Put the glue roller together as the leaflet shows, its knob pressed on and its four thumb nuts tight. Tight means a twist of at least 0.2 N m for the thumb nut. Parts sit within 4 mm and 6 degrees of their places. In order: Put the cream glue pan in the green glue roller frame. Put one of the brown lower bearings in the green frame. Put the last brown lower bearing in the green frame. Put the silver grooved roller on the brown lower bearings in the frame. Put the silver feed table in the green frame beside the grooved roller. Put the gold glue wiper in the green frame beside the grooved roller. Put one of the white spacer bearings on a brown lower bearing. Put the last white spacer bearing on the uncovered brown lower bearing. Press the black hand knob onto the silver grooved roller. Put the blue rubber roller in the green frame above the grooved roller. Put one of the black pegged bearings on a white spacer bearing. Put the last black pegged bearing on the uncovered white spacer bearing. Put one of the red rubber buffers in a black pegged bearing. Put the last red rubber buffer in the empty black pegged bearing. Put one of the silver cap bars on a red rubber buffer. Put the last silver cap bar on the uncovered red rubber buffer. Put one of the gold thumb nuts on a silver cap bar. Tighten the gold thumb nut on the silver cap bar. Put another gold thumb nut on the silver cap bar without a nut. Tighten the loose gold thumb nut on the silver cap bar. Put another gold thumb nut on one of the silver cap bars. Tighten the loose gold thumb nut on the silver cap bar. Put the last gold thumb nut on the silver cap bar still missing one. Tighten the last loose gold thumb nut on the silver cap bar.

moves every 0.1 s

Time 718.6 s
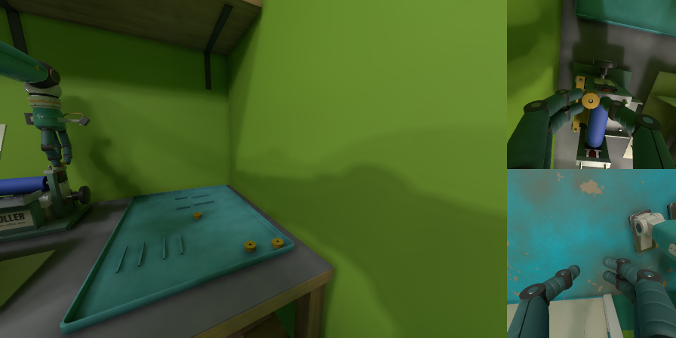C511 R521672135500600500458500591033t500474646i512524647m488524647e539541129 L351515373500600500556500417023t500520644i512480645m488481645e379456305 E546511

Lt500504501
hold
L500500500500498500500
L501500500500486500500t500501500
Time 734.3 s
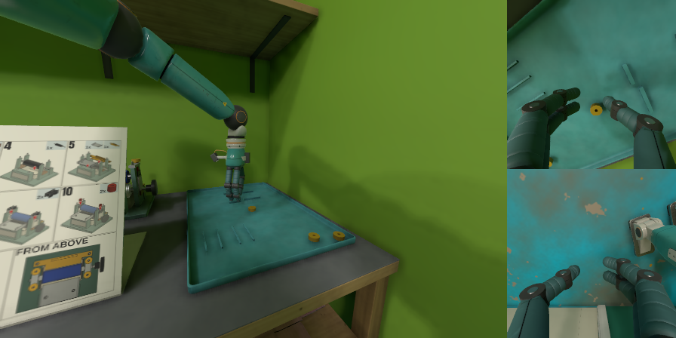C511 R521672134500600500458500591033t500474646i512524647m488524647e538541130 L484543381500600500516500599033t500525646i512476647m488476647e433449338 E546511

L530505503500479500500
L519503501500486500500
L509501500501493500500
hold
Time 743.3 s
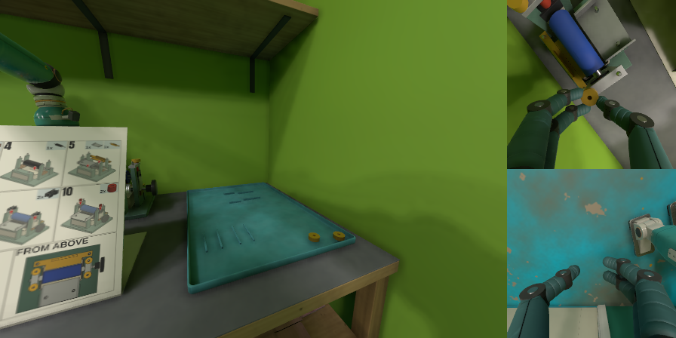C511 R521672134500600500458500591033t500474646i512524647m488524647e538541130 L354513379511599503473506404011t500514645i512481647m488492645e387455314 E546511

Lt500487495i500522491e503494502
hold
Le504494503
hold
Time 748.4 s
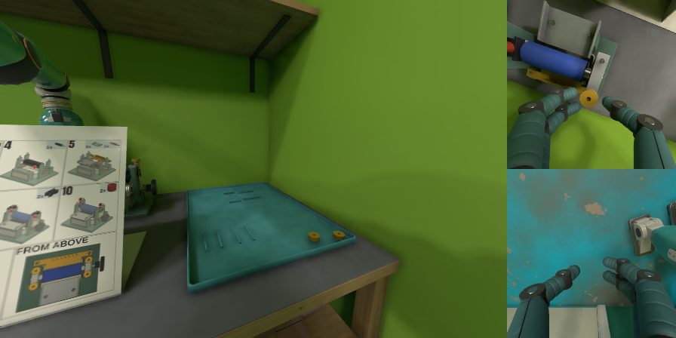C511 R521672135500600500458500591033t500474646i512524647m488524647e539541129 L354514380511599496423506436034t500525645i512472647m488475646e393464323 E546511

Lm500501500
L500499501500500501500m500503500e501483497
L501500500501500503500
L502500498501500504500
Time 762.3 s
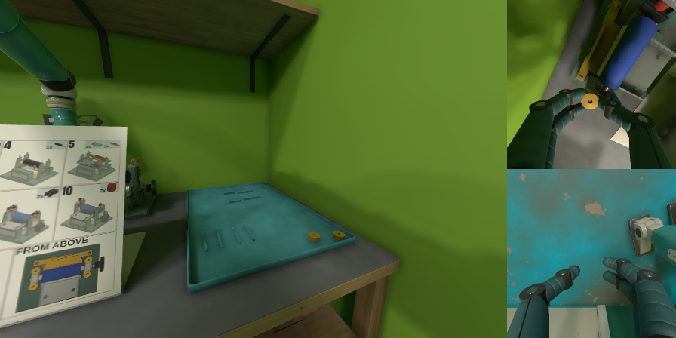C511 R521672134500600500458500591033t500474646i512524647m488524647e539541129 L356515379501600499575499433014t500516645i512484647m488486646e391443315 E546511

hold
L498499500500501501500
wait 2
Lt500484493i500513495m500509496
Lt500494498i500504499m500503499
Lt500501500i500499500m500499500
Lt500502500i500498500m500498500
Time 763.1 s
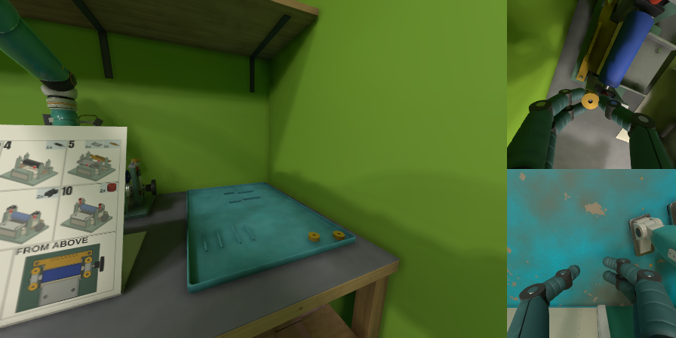C511 R521672134500600500458500591033t500474646i512524647m488524647e539541129 L356515379500600499569499428016t500518646i512483647m488486646e391443315 E546511

Lt500502500i500497500m500497500
Lt500503500i500496500m500496500
Lt500507499i500493499m500492500
Li500495499
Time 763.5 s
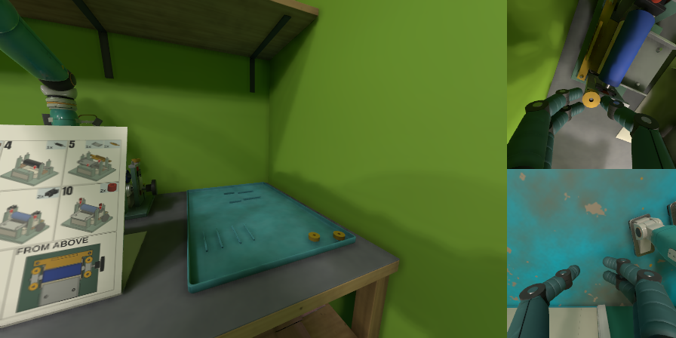C511 R521672135500600500458500591033t500474646i512524647m488524647e539541129 L355515379500600499569500428026t500522646i512478647m488481646e391443315 E546511

L501500500t500504500i500497500
Lt500501500m500497500
L500500500500498499500
L500500500500486500500
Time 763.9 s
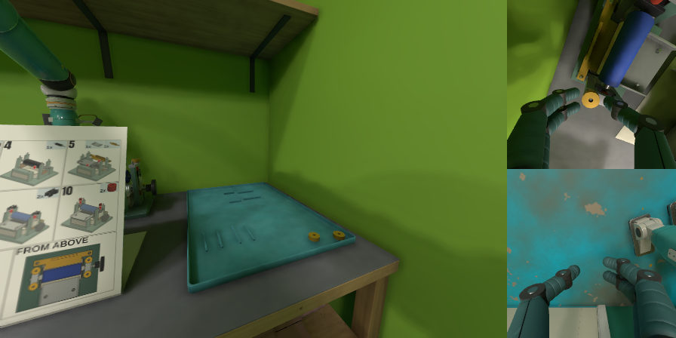C511 R521672135500600500458500591033t500474646i512524647m488524647e539541129 L355514379500600499570499429034t500526645i512475647m488476646e391443315 E546511

L501500501500471500500
L500500501500457500500
L500500501500448500500
L500500501500444501500e498501499
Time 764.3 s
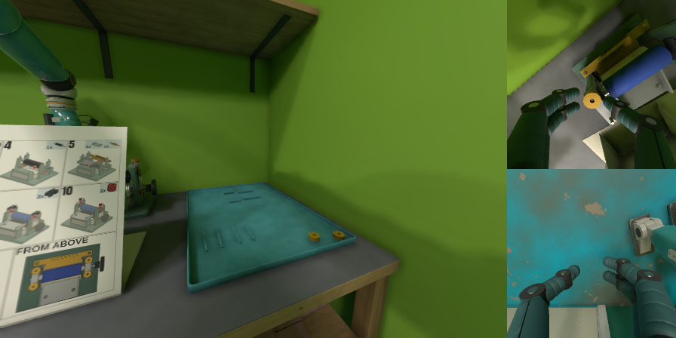C511 R521672135500600500458500591033t500474646i512524647m488524647e539541129 L356515379500600499598500481034t500526645i512475647m488475646e392443316 E546511

L500500501500443501500
L501500501501443500500
L500501500500443500500
L500500500500442500500
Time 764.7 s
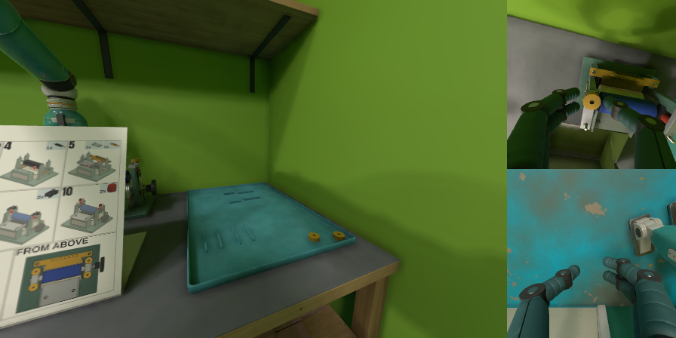C511 R521672135500600500458500591033t500474646i512524647m488524647e538541130 L356515380500600500579500561034t500526645i512475647m488475646e392444316 E546511

L500499501500442500500
L500499501500443500500
L499500501500443500500
L499501500500442501500
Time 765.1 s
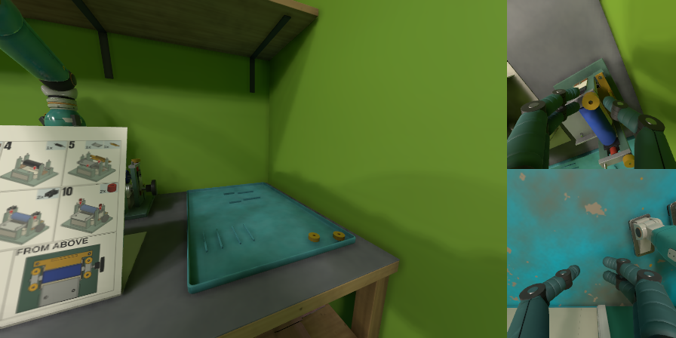C511 R521672135500600500458500591033t500474646i512524647m488524647e538541130 L355515380500600500504500600034t500526645i512475647m488475646e392444316 E546511

L499500500500442500500
L500499500500442500500
L500500499500443500500
L499501499500443500500
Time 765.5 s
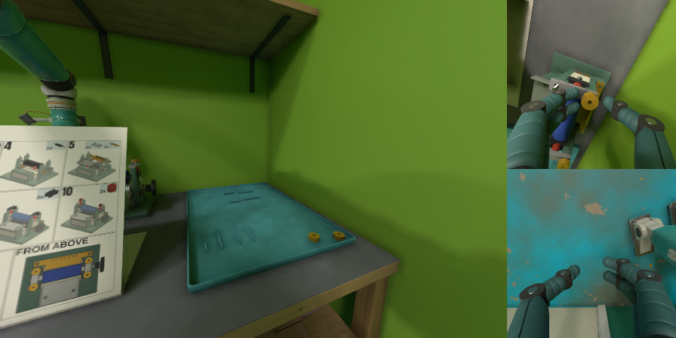C511 R521672134500600500458500591033t500474646i512524647m488524647e538541130 L355515380500600500427500568034t500526645i512475647m488475646e393443316 E546511

L499500499500443500500
L500500499499443500500
L500500499500443500500
L500500499500442500500
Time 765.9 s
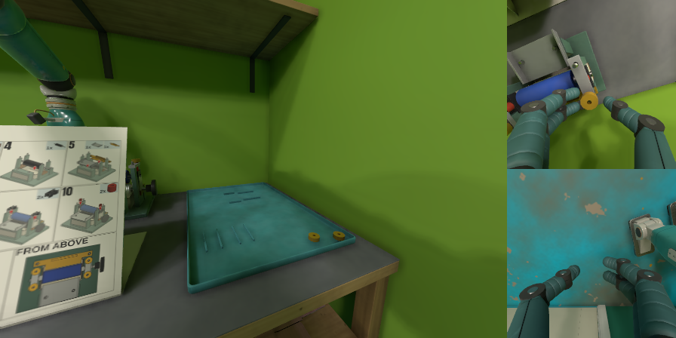C511 R521672134500600500458500591033t500474646i512524647m488524647e538541129 L355515379500600500401500489034t500526645i512475647m488475646e393443317 E546511

L500500499500442500500
L500500499500443500500
L500500499500443500500
L501500499500443500500
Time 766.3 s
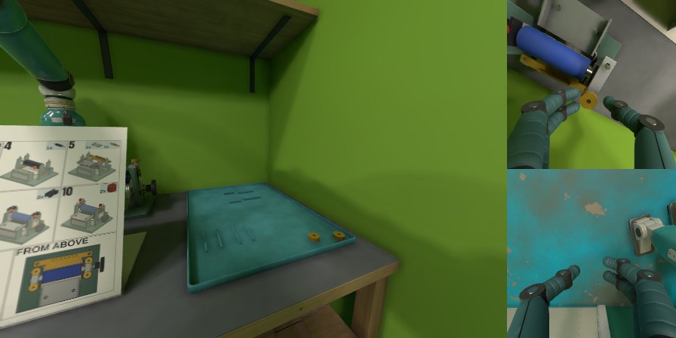C511 R521672134500600500458500591033t500474646i512524647m488524647e538541130 L355515379500600500444500417034t500526645i512475647m488475646e394442317 E546511

L501500499500443500500e498499498
L500500500500450500500
L500500501500459500500
L500500500499476500500
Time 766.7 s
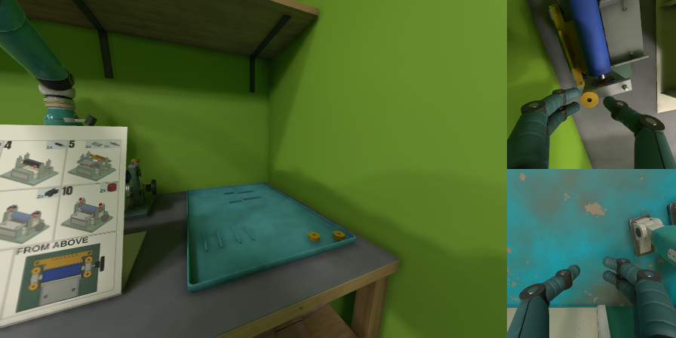C511 R521672135500600500458500591033t500474646i512524647m488524647e539541129 L355514379500600500515500401034t500526645i512475647m488475646e393442316 E546511

L501500500500492500500
hold
hold
L500501500t500497500i500505499m500503500
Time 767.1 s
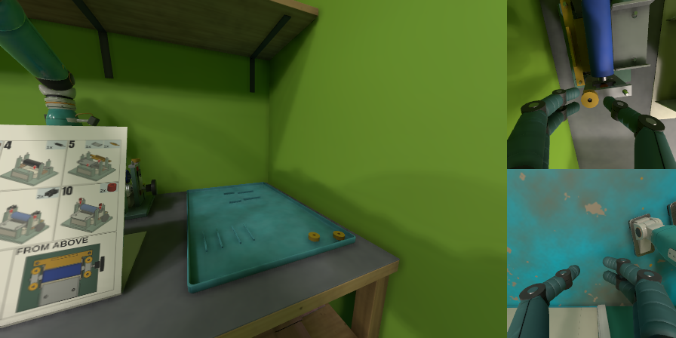C511 R521672135500600500458500591033t500474646i512524647m488524647e539541129 L355514379500600500522500402034t500526645i512475647m488475646e393442316 E546511

Lt500489500i500513499m500511500
Lt500489500i500512500
L500500500500502500500t500497500i500502500m500502500
L500500500499514500500t500492495i500508496m500505497
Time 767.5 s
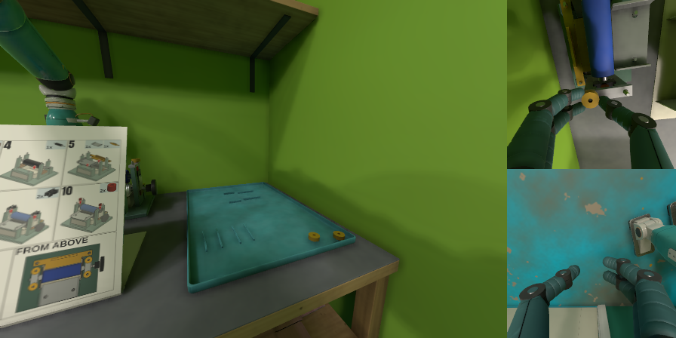C511 R521672135500600500458500591033t500474646i512524647m488524647e539541129 L355515379500600500521500402018t500518646i512482647m488484646e393442316 E546511

L500500499499529500500t500483491i500515493m500511494
L500500500500543500500t500488495i500512495m500508497
L500499500500553500500t500487494i500515494m500508497
L500499499500557500500t500484493i500517493m500510496
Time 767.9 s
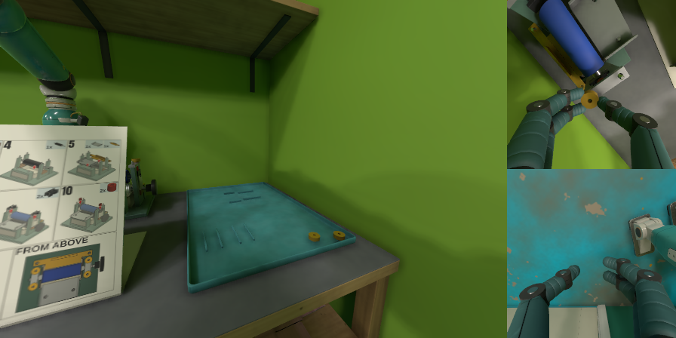C511 R521672134500600500458500591033t500474646i512524647m488524647e539541129 L355515379500600500462500408015t500516644i512482646m488485645e393442316 E546511

L500499499500557499500t500481491i500519492m500513495
L500499499500558499500t500479490i500522491m500515494
L500499499500557500500t500478488i500523490m500516493
L500499499500558501500t500476487i500525489m500518492
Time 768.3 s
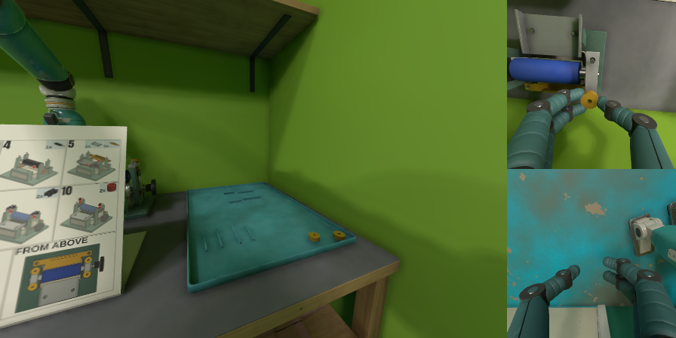C511 R521672134500600500458500591033t500474646i512524647m488524647e539541129 L355515380500600500405501468014t500515644i512482646m488486645e393443316 E546511

L500499498499558501500
L500499498499557500500t500476488
L500499498500557500500
L500499498500558500500
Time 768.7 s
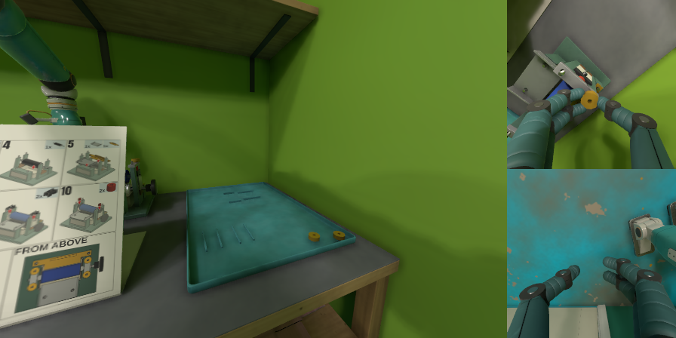C511 R521672134500600500458500591033t500474646i512524647m488524647e539541129 L356515380500600500414500551014t500515644i512482646m488486644e393443316 E546511

L499499498500558500500
L499499499500557501500
L499499498500557501500
L498499498500558500500
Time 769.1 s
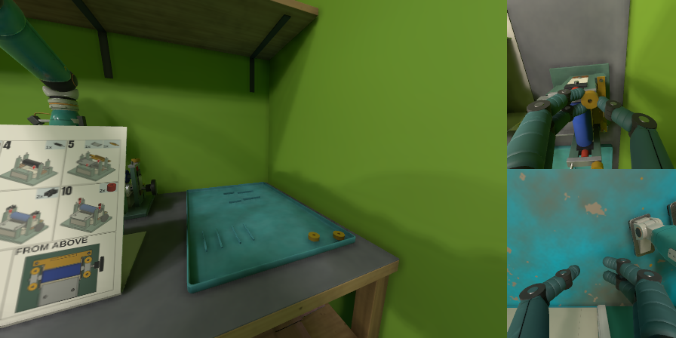C511 R521672134500600500458500591033t500474646i512524647m488524647e538541129 L356515380500600500483500599014t500516644i512483646m488487644e393443316 E546511

L498499499500558500500
L498499499500557501500
L497499499500557500500
L498499499500558500500e496500496
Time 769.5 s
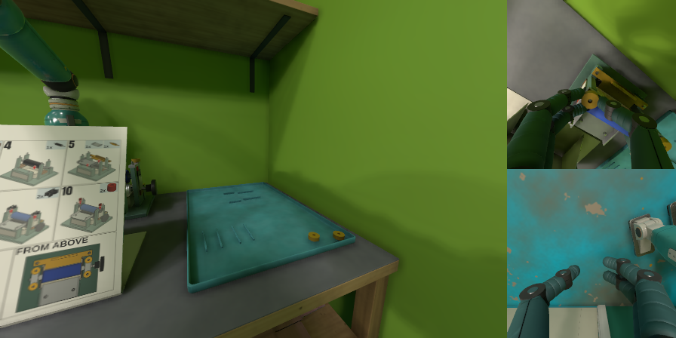C511 R521672135500600500458500591033t500474646i512524647m488524647e538541129 L356515380501600499564500577014t500516644i512483646m488487644e392444316 E546511

L498499499501558500500
L499499499501557500500
L499499499501557500500
L499499500500558500500
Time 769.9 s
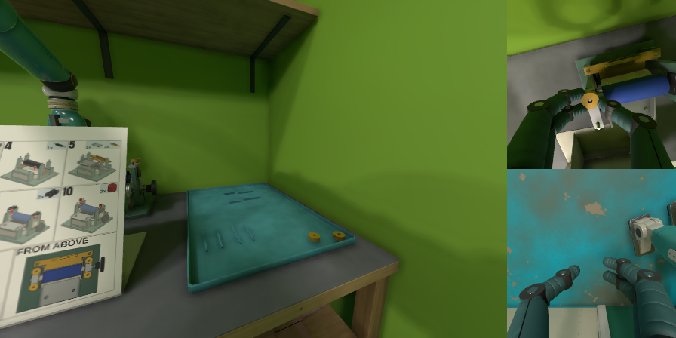C511 R521672134500600500458500591033t500474646i512524647m488524647e538541130 L356515379500600500600500501014t500516644i512483646m488487644e391443315 E546511

L500499500500556500500t500475487m500516493
L500499500500550500500
L500499500500541499500
L501499500500524499500t500478489i500523490m500515494
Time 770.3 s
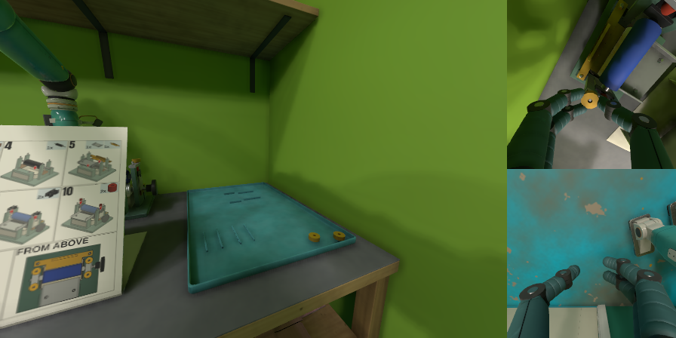C511 R521672135500600500458500591033t500474646i512524647m488524647e538541129 L356515379500600499579500438014t500516644i512483646m488487644e391443314 E546511

L501499500500509500500t500483493i500518493m500510497
Lt500481491i500520492m500512496
Lt500478489i500523490m500515494
Lt500482492i500518493m500512495
Lt500494498i500506498m500504499
Lt500501500i500499500m500499500
L502500500t500502500i500498500m500498500
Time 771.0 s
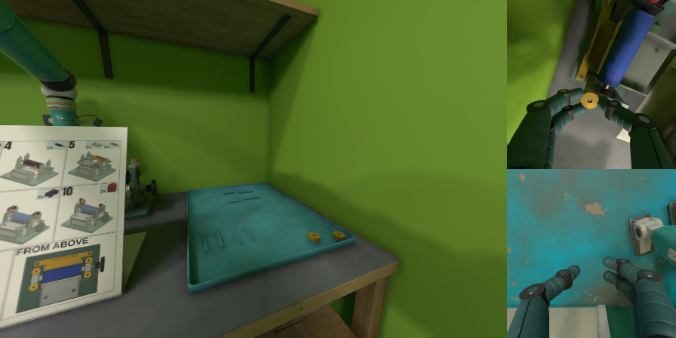C511 R522672134500600500458500591033t500474646i512524647m488524647e538541130 L356515379500600499569500427017t500517644i512481646m488485646e391443314 E546511

Lt500503500i500497500m500497500
Lt500504500i500497500m500496500
Lt500506501i500496500m500493501
Li500497500m500492501
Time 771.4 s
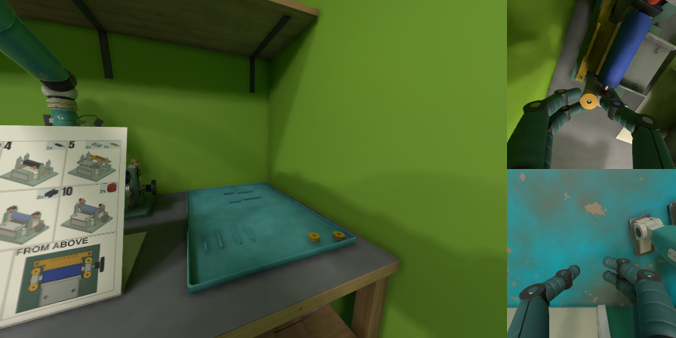C511 R521672134500600500458500591033t500474646i512524647m488524647e538541130 L356515379500600499569500427026t500521645i512477647m488480646e391443314 E546511

Lt500504501m500494501
Lm500498500
L500500500500497500500
L500500500500485500500
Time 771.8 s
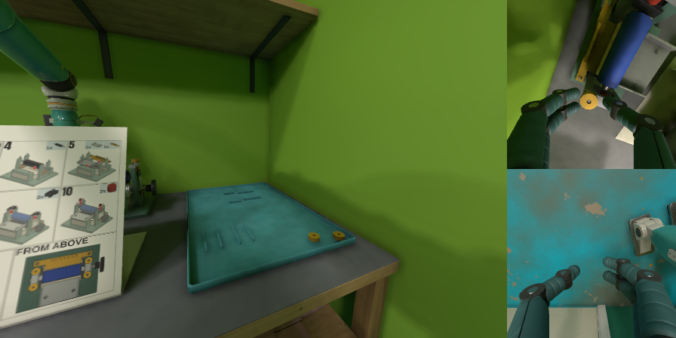C511 R521672134500600500458500591033t500474646i512524647m488524647e538541130 L356515379500600499570500429032t500525646i512475647m488476646e391443314 E546511

L500500501500471500500
L500500501500458500500
L500500501500448500500
L499500501500444500500
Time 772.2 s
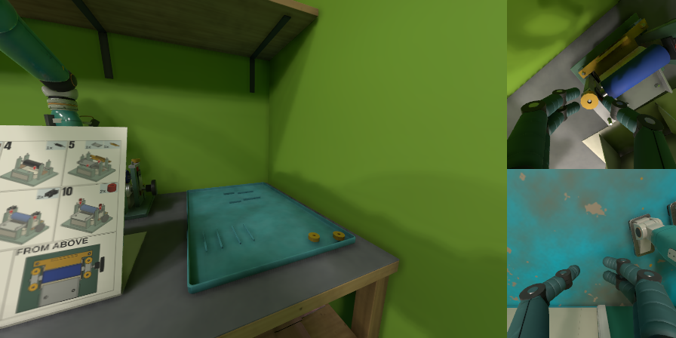C511 R521672134500600500458500591033t500474646i512524647m488524647e538541130 L356515379500600499598499480033t500525646i512475647m488476646e391443315 E546511

L499500501500443501500
L499499501500443501500
L499499501500443500500
L500500500500443500500
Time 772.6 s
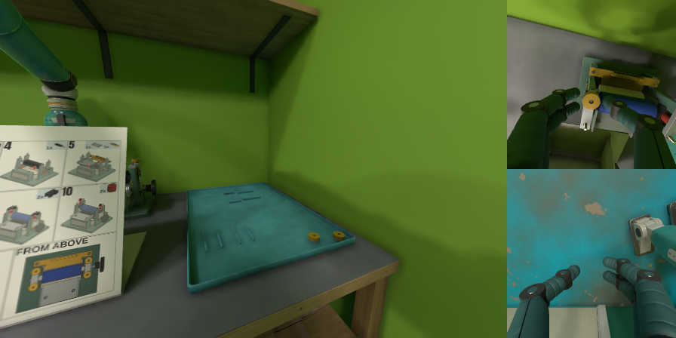C511 R521672135500600500458500591033t500474646i512524647m488524647e538541130 L356515380500600500579500561033t500525646i512475647m488476646e392443316 E546511

L500500500500442500500
L499499500500442501500
L499499501500443501500
L499500501500443500500
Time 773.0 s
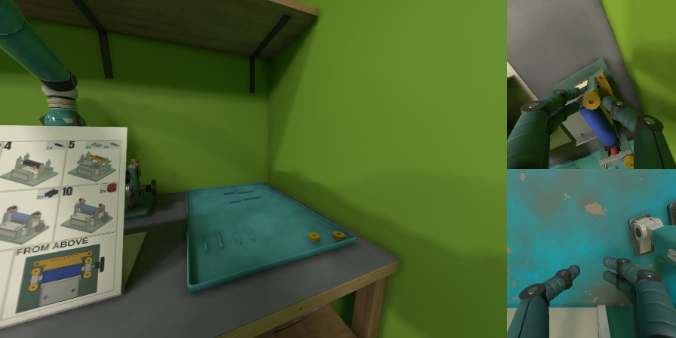C511 R521672135500600500458500591033t500474646i512524647m488524647e538541130 L356515380500600500516500599033t500525646i512475647m488476646e393443316 E546511

L500500500500443500500
L499500499500443500500
L499500500500443500500
L499500500500443500500
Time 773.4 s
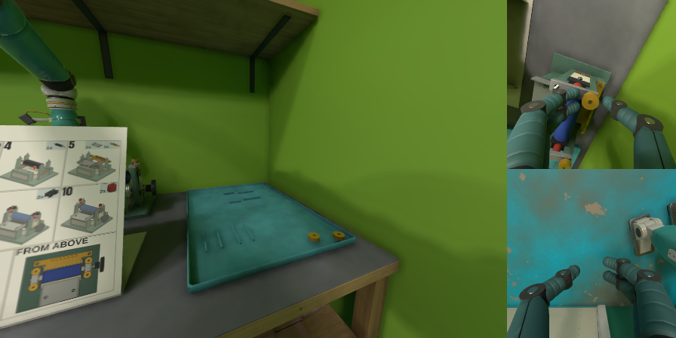C511 R521672135500600500458500591033t500474646i512524647m488524647e538541130 L355515380500600500428500569033t500525646i512475647m488476646e393443317 E546511

L499501499500443500500
L500500499500443500500
L500500499500443500500e498500498
L500499499500442500500
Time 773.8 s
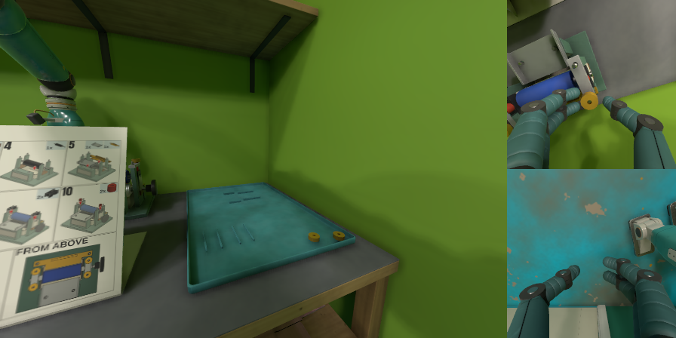C511 R521672134500600500458500591033t500474646i512524647m488524647e538541129 L355515379500600500400500490033t500525646i512475647m488476646e393443316 E546511

L501500499500442500500
L500500499499443501500
L501500499500443500500
L501500500500443500500
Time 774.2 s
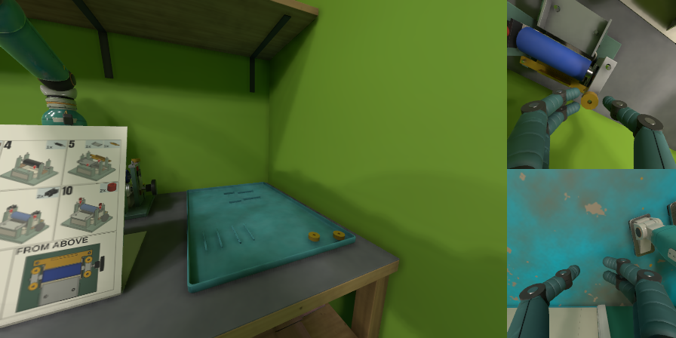C511 R521672134500600500458500591033t500474646i512524647m488524647e539540129 L355515379500600500443500418033t500525646i512475647m488476646e393442316 E546511

L500500500500444500500
L501501499500450500500
L501500499500459500500
L501499500500476500500
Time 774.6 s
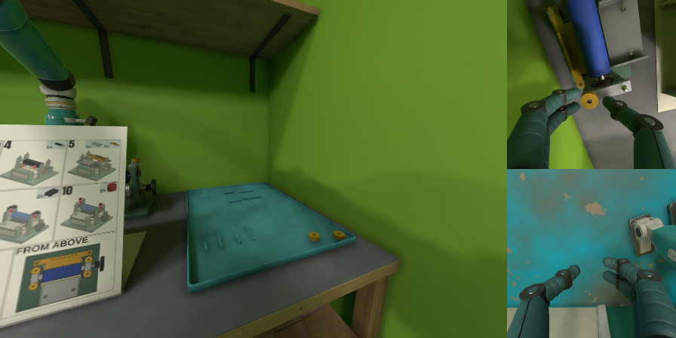C511 R521672135500600500458500591033t500474646i512524647m488524647e539541129 L356515379500600500513500401033t500525646i512475647m488476646e394441316 E546511

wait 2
L500500500500500500500
hold
Lt500496500i500504500m500504500
Lt500489500i500512500m500511500
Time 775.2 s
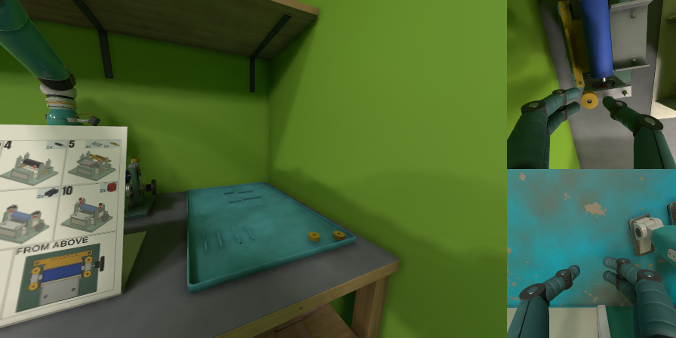C511 R521672135500600500458500591033t500474646i512524647m488524647e539541129 L356514379500600500521500402031t500524646i512476647m488476646e394441316 E546511

L500501500t500494500i500505500m500505500
Lt500492497i500506498m500506498
L500501500500503500500t500483492i500513494m500513495
L499501500500514500500t500473486i500522491m500521491
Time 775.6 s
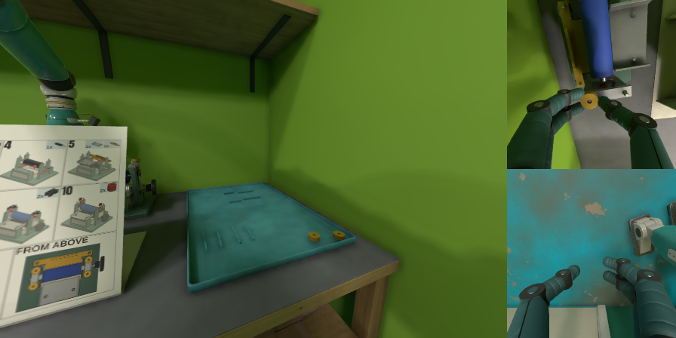C511 R521672135500600500458500591033t500474646i512524647m488524647e539541129 L356515379500600500519500402017t500517645i512482646m488483646e394441316 E546511

L499500500500528500500t500473485i500522490m500521491
L499500500500543500500i500523491
L499499500500552500500t500479490i500519493m500515494
L499499500500557500500t500482492i500517494m500513495
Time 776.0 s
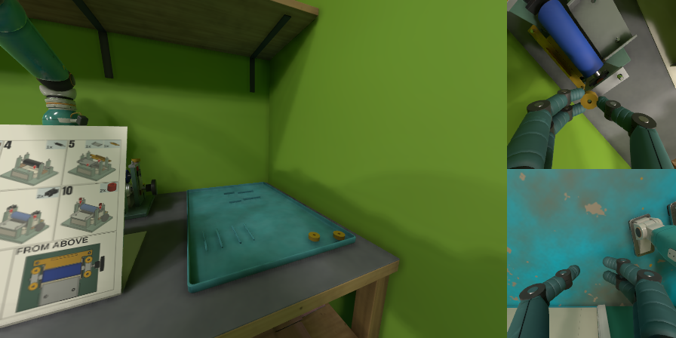C511 R521672135500600500458500591033t500474646i512524647m488524647e539541129 L355515379500600500461500408015t500515644i512482646m488485645e394442316 E546511

L499499500500558500500t500480490i500520492m500515494
L499499500499557500500t500477488i500522491m500518493
L499499500499557500500t500474486i500524490m500520492
L500499500500557500500
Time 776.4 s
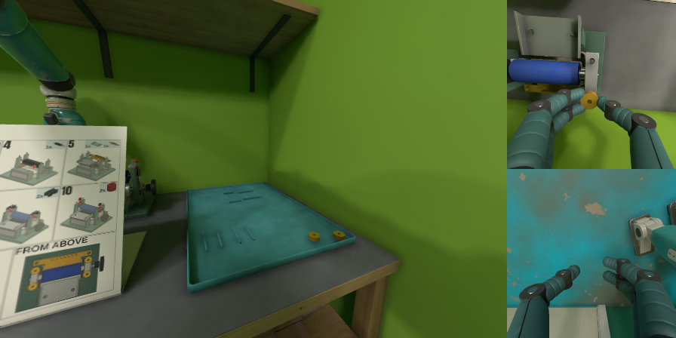C511 R521672134500600500458500591033t500474646i512524647m488524647e539540129 L355515379500600499405500469015t500515644i512482646m488485645e393443317 E546511

L500499500500557500500
L500499500500558500500
L500500500500558500500
L500500500500557500500
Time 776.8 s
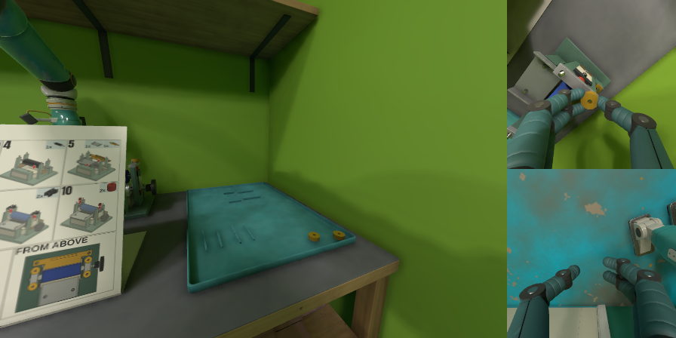C511 R521672134500600500458500591033t500474646i512524647m488524647e539540129 L355515380501600500415501552014t500515644i512483646m488485646e393444317 E546511

L500500500500557500500
L500500500500557500500
L499500499500557500500
L499500499501558500500
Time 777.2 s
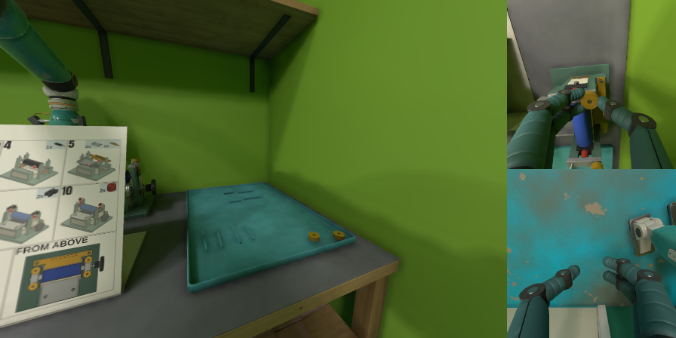C511 R521672134500600500458500591033t500474646i512524647m488524647e539541129 L356515380501600499473501596014t500515644i512483646m488485646e393444317 E546511

L499499499501558500500e496498496
L499499499500557500500
L499499499500557500500
L499499499501557501500
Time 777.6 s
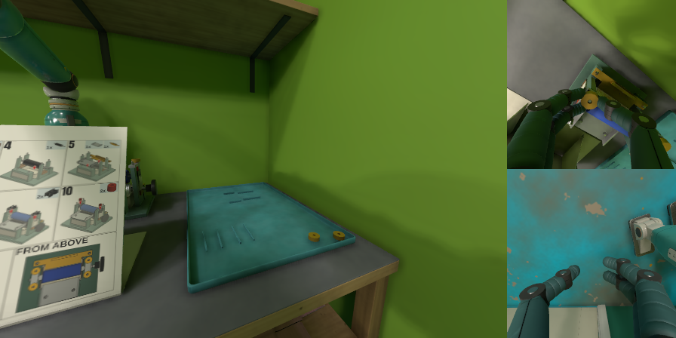C511 R521672134500600500458500591033t500474646i512524647m488524647e538541129 L356515380501600499564500577014t500516644i512483646m488485646e392444316 E546511

L499499499501557500500
L499499499500557500500
L499499499500558500500
L499499499501558500500
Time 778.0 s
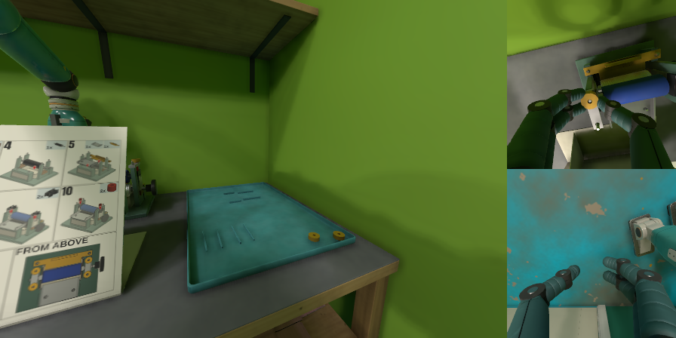C511 R521672134500600500458500591033t500474646i512524647m488524647e538541129 L356515379500600499600500501014t500516644i512483646m488485645e392443315 E546511

L499500499501556499500
L499500500500550499500
L499499500500541500500
L500499500500524500500
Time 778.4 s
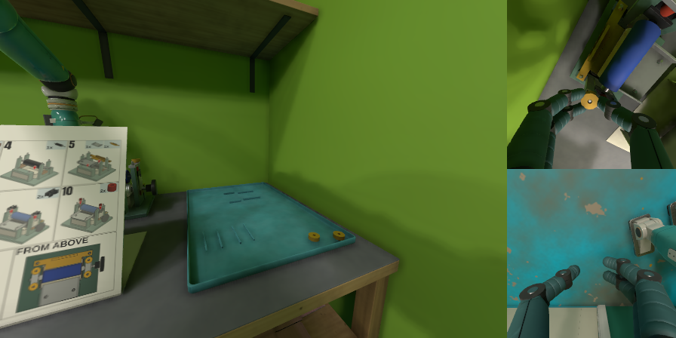C511 R521672134500600500458500591033t500474646i512524647m488524647e539541129 L356515379500600500574500433014t500516644i512483646m488485645e391443315 E546511

L500499500500508500500
hold
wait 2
Lt500480491i500518493m500514494
Lt500493497i500506498m500505498
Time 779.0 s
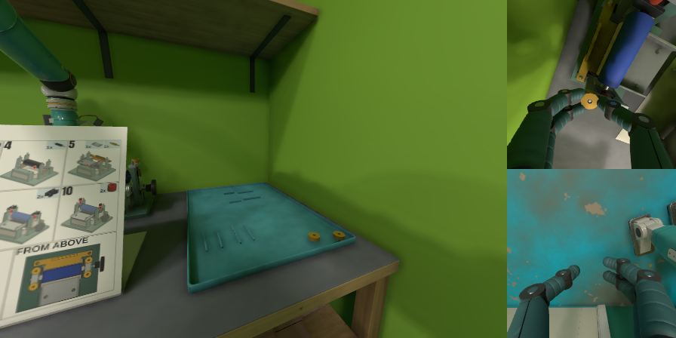C511 R521672135500600500458500591033t500474646i512524647m488524647e539541129 L356515379500600500569500428014t500516644i512483646m488485646e391443315 E546511

Lt500501500i500499500m500499500
Lt500502500i500498500m500498500
Lt500502500i500497500m500497500
Lt500503500i500496500m500496500
Lt500506500i500495500m500493500
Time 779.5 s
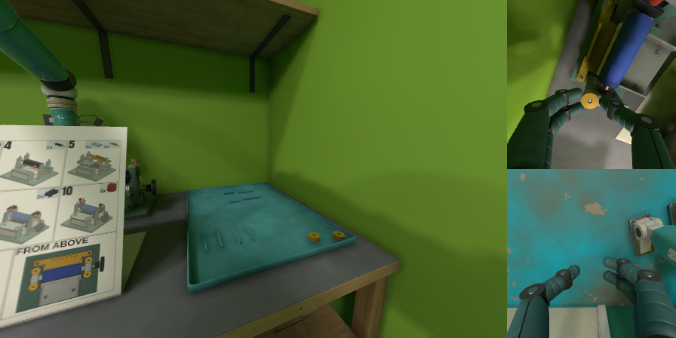C511 R521672134500600500458500591033t500474646i512524647m488524647e539541129 L356515379500600500570500428024t500520645i512478646m488481646e391443315 E546511

Li500497500
Li500498500
Lt500502501m500498501
L500501500500498500500
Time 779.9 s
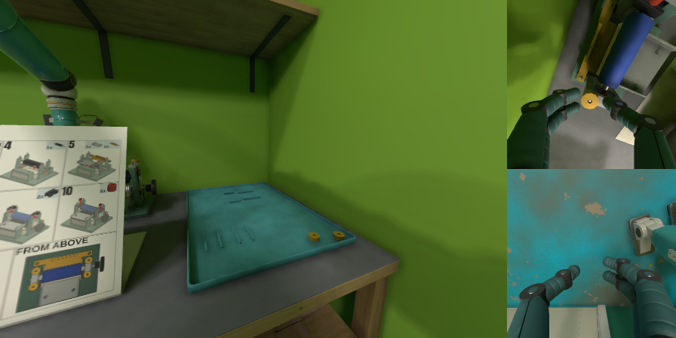C511 R521672134500600500458500591033t500474646i512524647m488524647e539541129 L356515379500600500570500428032t500525645i512476646m488476646e391443315 E546511

L500501500500486500500
L500500501500471500500
L500499501500457500500
L500500501500448500500
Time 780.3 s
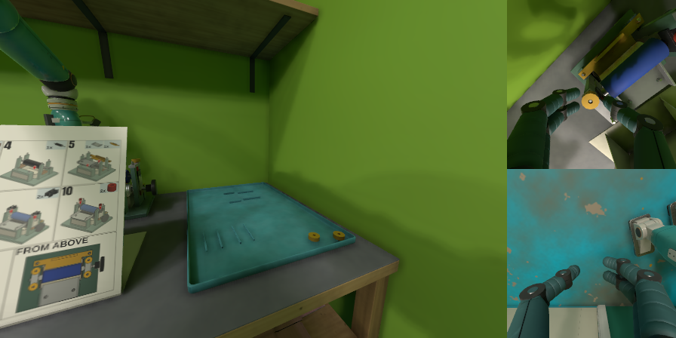C511 R521672135500600500458500591033t500474646i512524647m488524647e539541129 L356515379500600500595500470033t500526646i512476646m488475647e392443315 E546511

L500500500500444500500
L500500500500443500500
L500500501500443500500
L500500502500443500500
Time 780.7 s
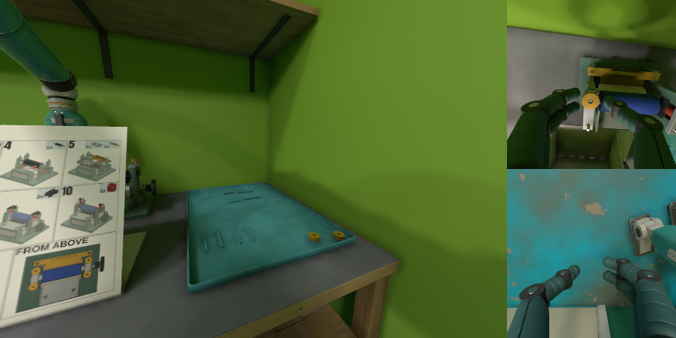C511 R521672135500600500458500591033t500474646i512524647m488524647e539541129 L356515380500600500590500543033t500526646i512476646m488475647e392443316 E546511

L499500501500443501500
L499499501500443501500
L499499501500442500500
L499500501500442500500
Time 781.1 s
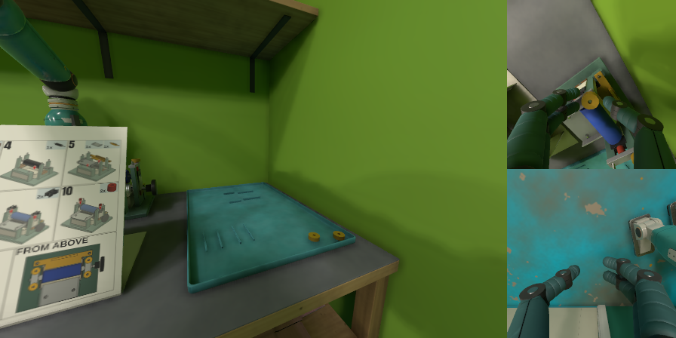C511 R521672135500600500458500591033t500474646i512524647m488524647e539541129 L356515380500600500526500597033t500526646i512476646m488475647e393443316 E546511

L499501500500443500500
L499501499500443500500
L499500499500443500500e498501499
L499500499500442500500
